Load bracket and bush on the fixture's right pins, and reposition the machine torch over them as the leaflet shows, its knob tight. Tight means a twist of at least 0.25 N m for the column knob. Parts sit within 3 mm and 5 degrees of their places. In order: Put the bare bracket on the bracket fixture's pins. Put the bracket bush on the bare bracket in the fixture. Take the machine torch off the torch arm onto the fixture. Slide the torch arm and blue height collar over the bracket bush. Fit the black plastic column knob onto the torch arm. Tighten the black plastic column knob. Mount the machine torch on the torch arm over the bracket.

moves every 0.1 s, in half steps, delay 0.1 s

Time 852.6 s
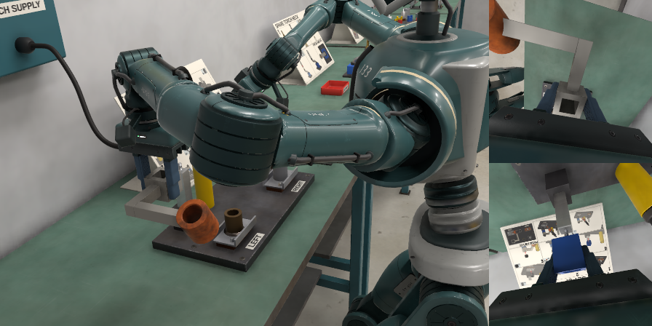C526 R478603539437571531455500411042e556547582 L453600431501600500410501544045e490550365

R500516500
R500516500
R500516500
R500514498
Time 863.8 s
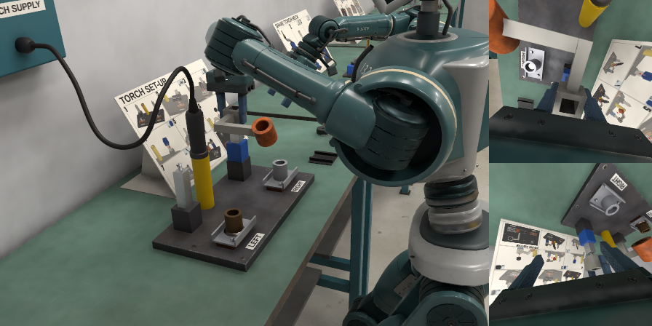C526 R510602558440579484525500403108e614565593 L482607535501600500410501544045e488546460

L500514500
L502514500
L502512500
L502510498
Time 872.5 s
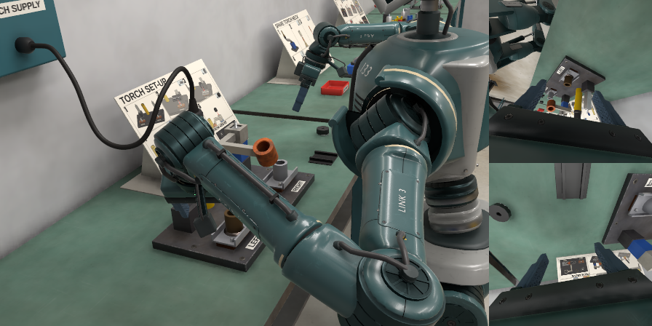C526 R527618586464593500475490404087e623572591 L477603418508582557401501512089e526587341

R541532557494532479500
R541532557496532479495
R541534557496532479500
R539534557494532481496
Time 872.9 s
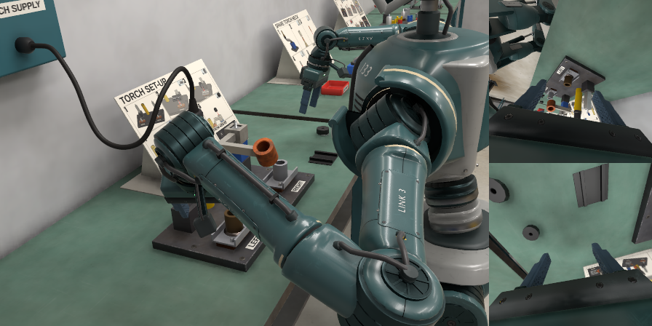C526 R536625599478597503451492413078e624573590 L477603418508582557401501512089e526587341

R538532555494530481500
R536530549494528481497
R533526542496526483500
R526520535497522488500
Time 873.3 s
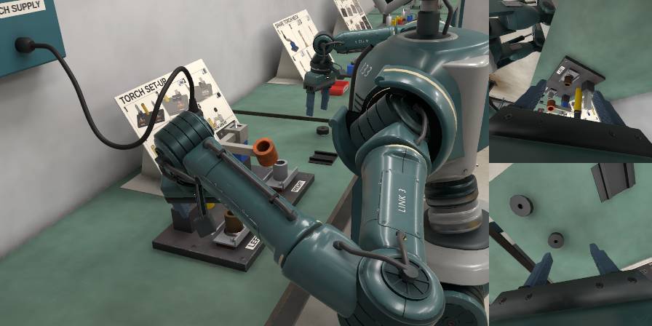C526 R546633612494600501430497429071e622572591 L477603418508582557401501512089e526587341

R519514524499514492500
R510508513499506494500
hold
hold
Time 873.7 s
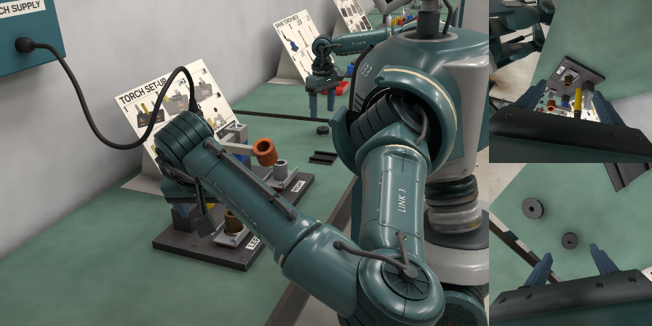C526 R549636616500600500423500436071e621572591 L477603418508582557401501512089e526587341

hold
R500504500500500500497
R500510500500496500495
R500518500500492500500
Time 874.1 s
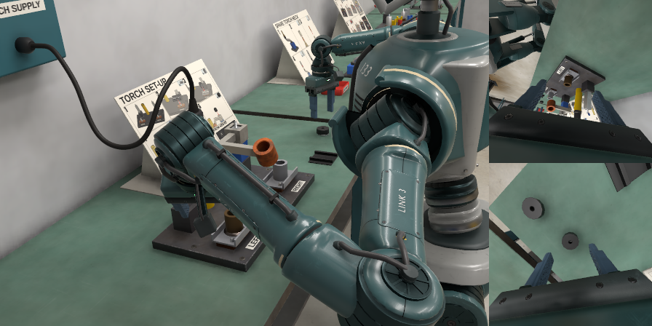C526 R549637616501600500424501435066e620572592 L477603418508582557401501512089e526587341

R502524500502490500497
R502532500502488500500
R502536500500486502496
R502538498500488502500
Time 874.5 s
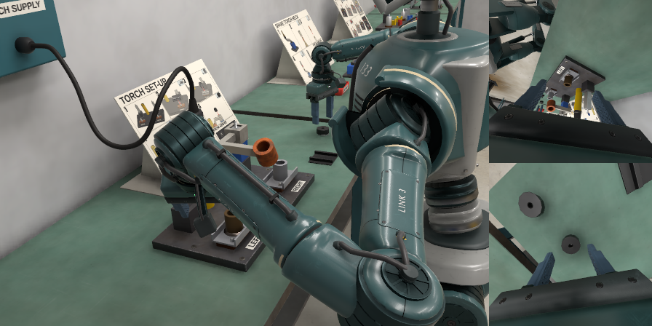C526 R550642616500600501429501429060e620572592 L477603418508582557401501512089e526587341

R502536498500490500500
R500532498
R498526500500498500497
R498520500
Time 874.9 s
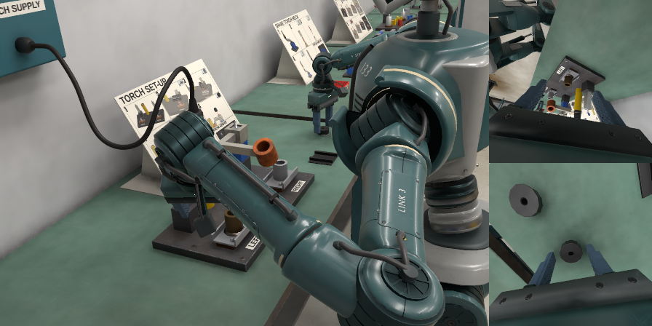C526 R550650616500600501434501425056e618572592 L477603418508582557401501512089e526587341

R498512500
hold
hold
hold
R500500500500500500495
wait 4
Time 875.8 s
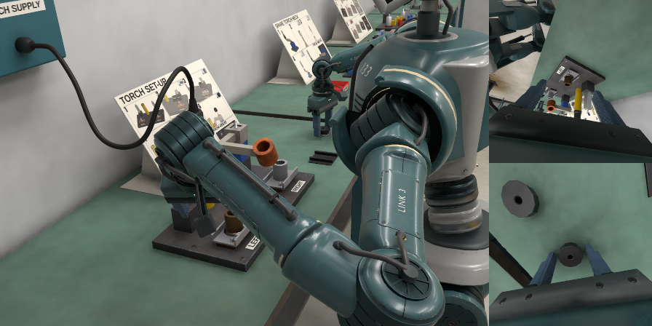C526 R550652616500600501434501425056e618572593 L477603418508582557401501512089e526587341

hold
R500500500500500500495
hold
R500500500500500500495
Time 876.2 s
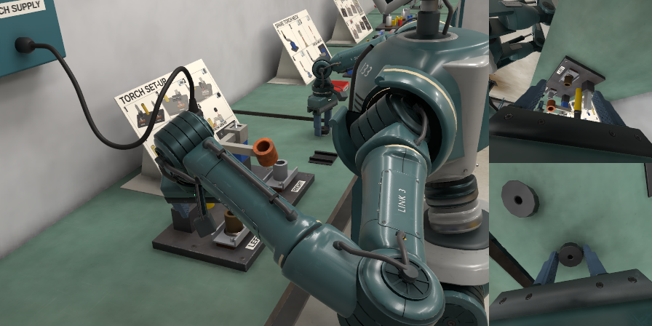C526 R550652616500600501434501425046e618572593 L477603418508582557401501512089e526587341

hold
R500500500500500500495
hold
hold
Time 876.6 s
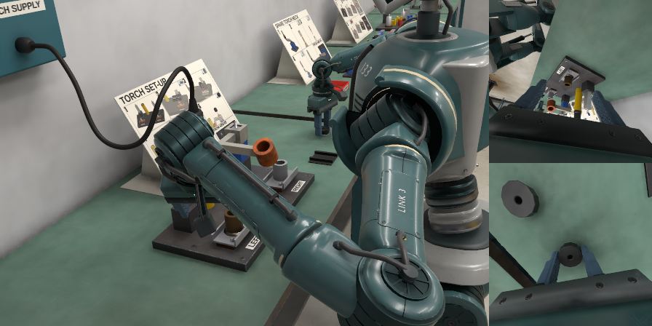C526 R550652616500600501434501425040e618572593 L477603418508582557401501512089e526587341

hold
R500500500500500500495
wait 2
R500488500
R500474500
R500456496
R497442492500498500500
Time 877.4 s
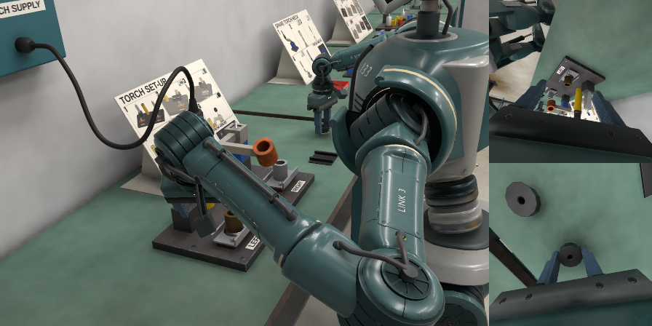C526 R550648616500600501434501425040e619572592 L477603418508582557401501512089e526587341

R486436484500492500500
R473438473500488500500
R461446457500484500500
R452454444500478500500
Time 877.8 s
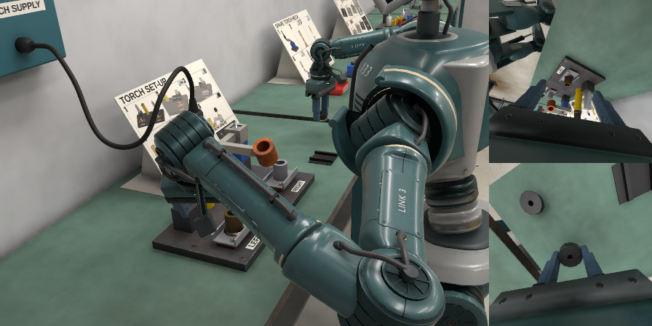C526 R547636612500600501438501422040e620572592 L477603418508582557401501512089e526587341

R445460437498476500500
R441462434498476500500e448472510
R443462435500474500500
R443458435500474500500
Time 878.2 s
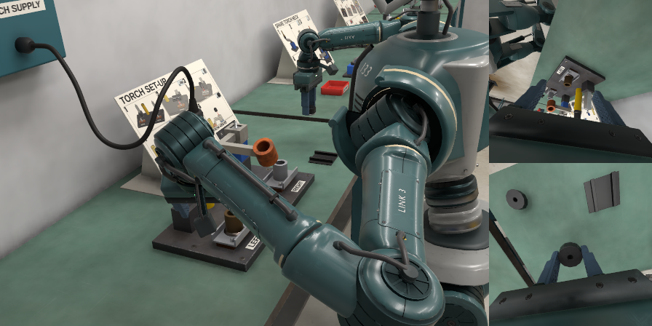C526 R533626597500600501455501411040e608566595 L477603418508582557401501512089e526587341

R445458437500476500500 L500500500
R447458441500476500500
R447458439498474500500
R445460439498474500500e436464494
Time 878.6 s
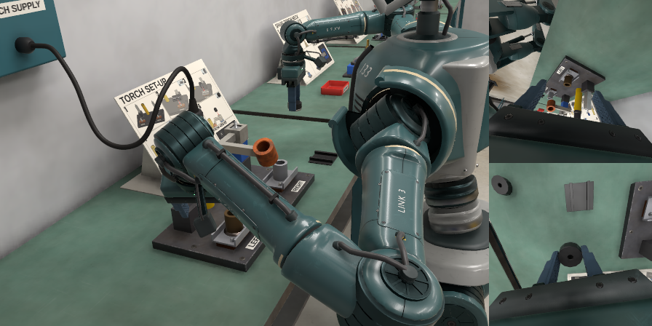C526 R523618585500600501470501405040e598561596 L477603418508582557401501512089e526587341

R443462437500476500500
R443462437500476500500
R445462437500476500500
R446462433500476500500
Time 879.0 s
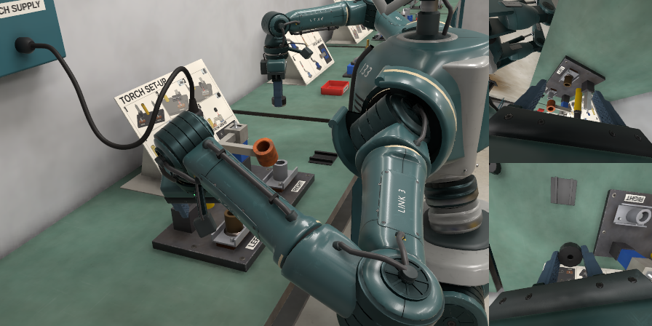C526 R510609571500600501489501401040e583554594 L477603418508582557401501512089e526587341

R446464433500474502500e435470474
R444468433500474502500e433470468
R444474433500478500500e430476463
R442482431500478500500e428484461
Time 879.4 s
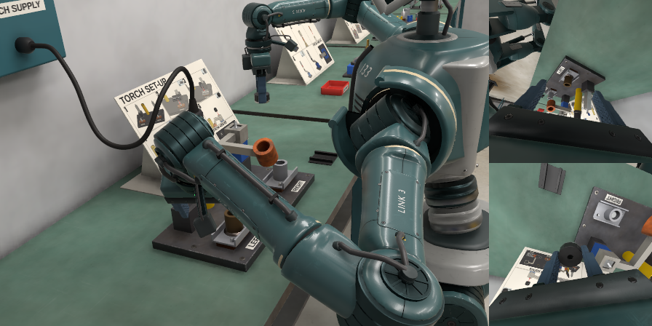C526 R497600555500600501510501401040e563546586 L477603418508582557401501512089e526587341

R448490433500478500500e436488462
R455498440498482500500e444494463
R462508451498486502500
R470516466500490502500
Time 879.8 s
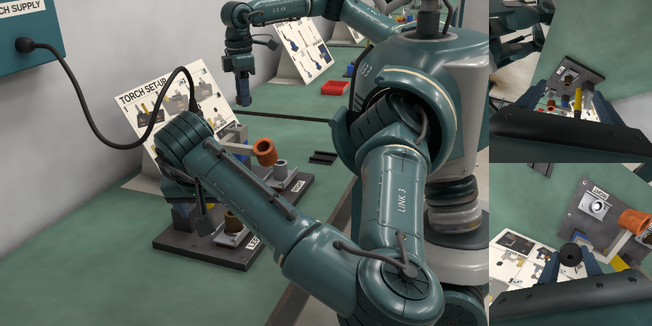C526 R487599542501600501524500403040e553545579 L477603418508582557401501512089e526587341

R480518479500494500500
R491520489500496500500
R497518496
R500512500
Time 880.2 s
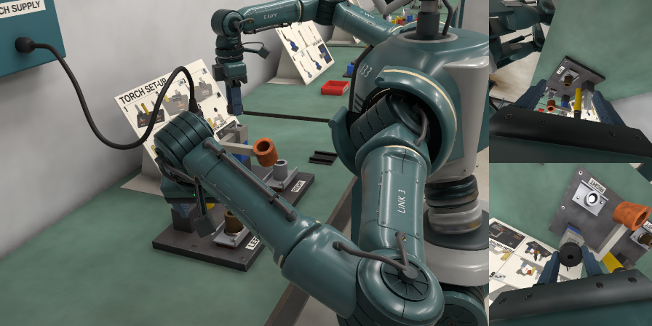C526 R482603536500600501529500404040e547547576 L477603418508582557401501512089e526587341

hold
R500502500
hold
R500500500
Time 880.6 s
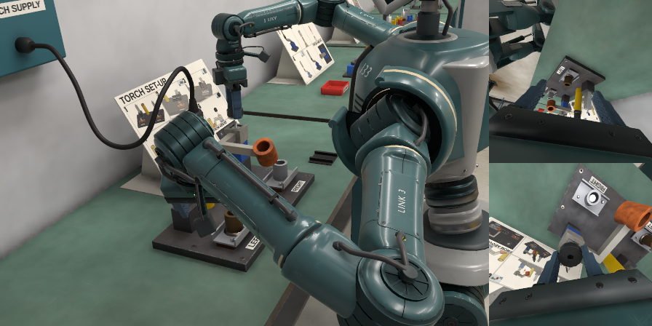C526 R482604536500600501529500404040e547547576 L477603418508582557401501512089e526587341

hold
R500500500
R498502500
R498504500
R498506500
R498508500
R498510498
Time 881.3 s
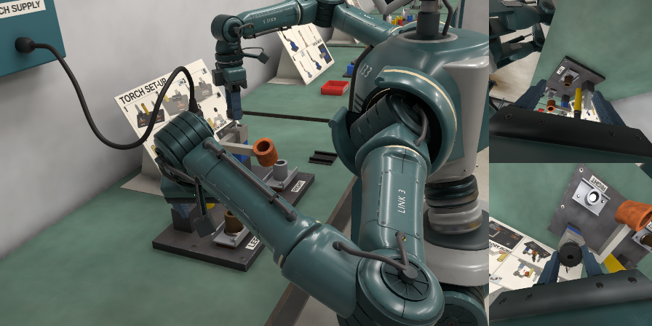C526 R482605536500600501529501404040e547548576 L477603418508582557401501512089e526587341

R500510498
R500510500
R500508502
R500508500
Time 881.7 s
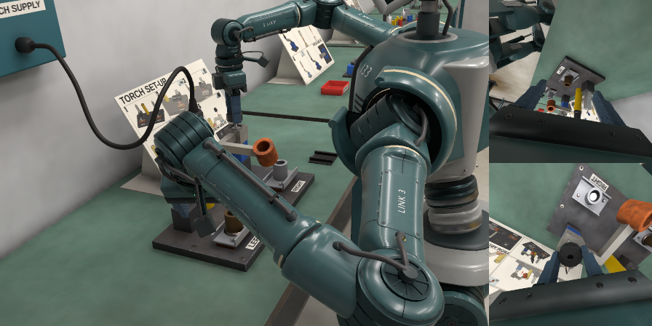C526 R481607536500600501529501404040e546549576 L477603418508582557401501512089e526587341

R500508500
R500508500
hold
hold
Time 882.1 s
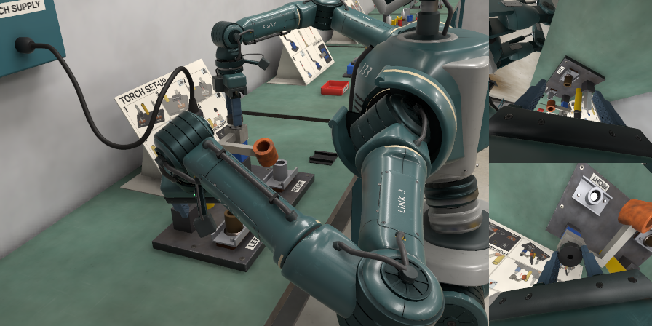C526 R482609536500600501529500404040e546549576 L477603418508582557401501512089e526587341

R500500502500504500500
R500500502500508500500
R500500500500514500500
R500500500500520500500
